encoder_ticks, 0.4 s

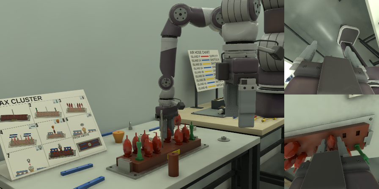R joints 3 29 42 104 -1 6 39, 360 -204 896, 0 0 -100, -66 -75 0, 37. L joints 51 -1 26 119 1 36 -52, 240 409 1093, 1 -1 -100, 0 -100 1, 94. Torso joints 804. Base. Camera 425 1041 1222, 3 -99 -12, -100 -3 -3
2082,2377,2523,3227,2042,2113,2492,37,2632,2041,2341,3402,2060,2458,1454,94,804,0,0,2048

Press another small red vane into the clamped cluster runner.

2087,2296,2493,3279,2045,2172,2484,37,2632,2040,2341,3402,2060,2457,1454,94,805,0,0,2048
